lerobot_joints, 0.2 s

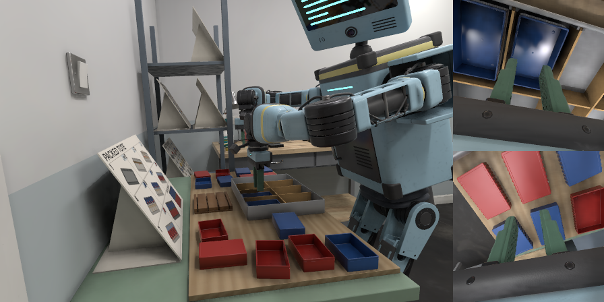R joints 102 56 -85 117 -90 93 -21, 413 -255 174, 0 0 -100, 99 -14 0, 29. L joints 91 24 -88 101 -102 88 -99, 437 66 81, 1 -1 -100, 7 -100 1, 30. Torso joints 490. Base. Camera 610 909 344, -8 -98 -16, -99 9 -5
{"right_j1.pos": 101.8, "right_j2.pos": 55.6, "right_j3.pos": -85.2, "right_j4.pos": 117.0, "right_j5.pos": -89.8, "right_j6.pos": 93.2, "right_j7.pos": -20.8, "right_grip.pos": 27, "left_j1.pos": 91.5, "left_j2.pos": 23.8, "left_j3.pos": -88.4, "left_j4.pos": 100.5, "left_j5.pos": -102.4, "left_j6.pos": 88.3, "left_j7.pos": -99.5, "left_grip.pos": 27, "t1.pos": 489.8, "forward.pos": 0.0, "left.pos": 0.0, "turn_left.pos": 0.0}

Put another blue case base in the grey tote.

{"right_j1.pos": 101.8, "right_j2.pos": 55.6, "right_j3.pos": -85.2, "right_j4.pos": 117.0, "right_j5.pos": -89.8, "right_j6.pos": 93.2, "right_j7.pos": -20.8, "right_grip.pos": 27, "left_j1.pos": 91.5, "left_j2.pos": 28.7, "left_j3.pos": -87.5, "left_j4.pos": 105.2, "left_j5.pos": -101.8, "left_j6.pos": 89.4, "left_j7.pos": -92.7, "left_grip.pos": 27, "t1.pos": 489.8, "forward.pos": 0.0, "left.pos": 0.3, "turn_left.pos": 0.0}
